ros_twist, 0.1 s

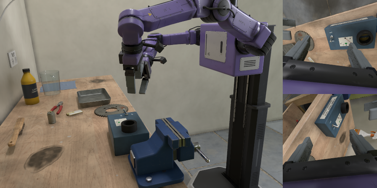R 574 138 159, 41 71 -57, 29 50 82, 94. L 634 297 213, -8 -30 -95, 44 84 -31, 94. Camera 810 1084 418, -23 -93 -30, -97 26 -4

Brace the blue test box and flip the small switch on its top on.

right_twist: {linear: {x: 0.001, y: -0.004, z: -0.001}, angular: {x: 0.00, y: 0.00, z: 0.00}}
right_gripper: {position: 0.094}
left_twist: {linear: {x: -0.009, y: -0.004, z: 0.004}, angular: {x: 0.00, y: 0.00, z: 0.00}}
left_gripper: {position: 0.094}
